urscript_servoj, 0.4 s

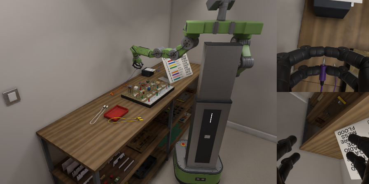R joints -11 -41 71 93 34 -107 -54, 499 -115 228, 57 10 -82, -17 99 0, 90, tips 18 -53 147, 18 53 147, -18 53 147, -18 -53 147. L joints 56 44 29 19 56 -105 45, 509 653 155, 36 -14 -92, -38 -92 0, 0, tips 18 7 129, 18 -4 129, -18 -10 129, -18 12 130. Torso joints 824. Base. Camera -1530 496 921, 88 7 -47, 8 -100 0
servoj([-0.1992, -0.7072, 1.2372, 1.6298, 0.5854, -1.8752, -0.9473]) # right
rq_move(73) # right
set_thumb([0.018, -0.053, 0.147]) # right
set_index([0.018, 0.053, 0.147]) # right
set_middle([-0.018, 0.053, 0.147]) # right
set_ring([-0.018, -0.053, 0.147]) # right
servoj([0.9691, 0.7725, 0.4975, 0.3362, 0.9696, -1.8344, 0.7822]) # left
rq_move(255) # left
set_thumb([0.018, 0.007, 0.129]) # left
set_index([0.018, -0.004, 0.129]) # left
set_middle([-0.018, -0.010, 0.129]) # left
set_ring([-0.018, 0.012, 0.130]) # left
set_torso([0.824])
set_base([0.000, 0.000, 0.0000])

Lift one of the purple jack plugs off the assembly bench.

servoj([-0.2001, -0.7082, 1.2378, 1.6309, 0.5850, -1.8761, -0.9462]) # right
rq_move(72) # right
set_index([0.018, 0.054, 0.146]) # right
set_middle([-0.018, 0.054, 0.146]) # right
set_ring([-0.018, -0.054, 0.146]) # right
servoj([0.9918, 0.7590, 0.5897, 0.3136, 1.0285, -1.9262, 0.8223]) # left
set_thumb([0.018, 0.001, 0.125]) # left
set_index([0.018, 0.006, 0.123]) # left
set_middle([-0.018, -0.001, 0.124]) # left
set_ring([-0.018, 0.002, 0.124]) # left
